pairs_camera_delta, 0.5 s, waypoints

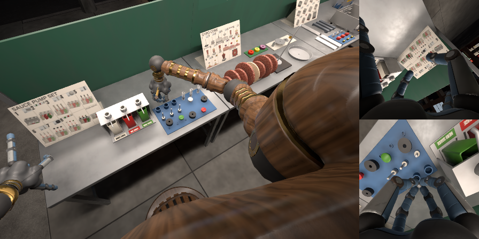R -117 -139 1033, 0 52 86, -63 -66 40, 12, tips 0 -16 178, 16 0 178, 0 16 178, -15 0 178. L -642 191 690, -38 -22 90, -86 43 -26, 57, tips 0 39 179, 146 0 158, 0 -38 179, -145 0 158. Base. Camera 1773, 0 -52 -86

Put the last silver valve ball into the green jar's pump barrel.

R: position x=-103 y=-2 z=-51 rotation rx=+0.1 ry=-6.7 rz=-11.1 grip=-12 thumb thumb_x=+0 thumb_y=+3 thumb_z=-1 index index_x=-4 index_y=+0 index_z=-2 middle middle_x=+0 middle_y=-5 middle_z=-3 ring ring_x=+4 ring_y=+0 ring_z=-2 | L: position x=+0 y=+0 z=+0 rotation rx=+0.0 ry=+0.0 rz=+0.0 grip=+1 thumb thumb_x=+0 thumb_y=+0 thumb_z=+0 index index_x=+0 index_y=+0 index_z=+0 middle middle_x=+0 middle_y=+0 middle_z=+0 ring ring_x=-1 ring_y=+0 ring_z=+0 | base forward=+0 left=+0 turn_left=+0.0
